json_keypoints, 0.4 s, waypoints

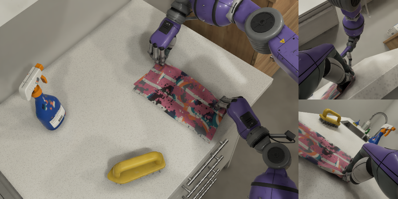R 473 -574 26, 19 20 -96, 65 71 27, 0, tips 15 40 125, 22 50 126, 8 51 125, -13 47 121. L 289 -395 25, 40 -66 -64, -33 55 -77, 0, tips 14 -42 124, 21 -49 125, 3 -48 126, -12 -47 122. Camera 455 91 883, 6 -52 -85, -100 3 -9
{"right": {"points": [450.2, -597.8, 141.7, 466.3, -581.2, 23.5, 479.2, -567.0, 29.0], "thumb": [15.4, 40.0, 125.0], "index": [21.8, 50.5, 125.7], "middle": [8.0, 50.6, 125.2], "ring": [-12.5, 47.0, 121.2]}, "left": {"points": [241.5, -315.9, 101.1, 285.7, -389.6, 16.9, 292.2, -400.6, 32.3], "thumb": [13.9, -41.8, 124.4], "index": [21.5, -49.0, 125.3], "middle": [2.8, -48.0, 125.8], "ring": [-12.4, -47.2, 121.9]}}

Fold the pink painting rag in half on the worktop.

{"right": {"points": [450.1, -597.8, 141.7, 460.6, -587.4, 21.1, 484.8, -560.8, 31.4], "thumb": [15.0, 29.6, 124.3], "index": [21.3, 64.8, 125.2], "middle": [3.4, 63.8, 125.4], "ring": [-12.5, 62.7, 121.6]}, "left": {"points": [241.3, -315.9, 101.2, 285.6, -389.6, 16.8, 292.1, -400.6, 32.3], "thumb": [20.5, -82.2, 99.8], "index": [17.9, -23.6, 111.4], "middle": [5.8, -34.5, 117.7]}}
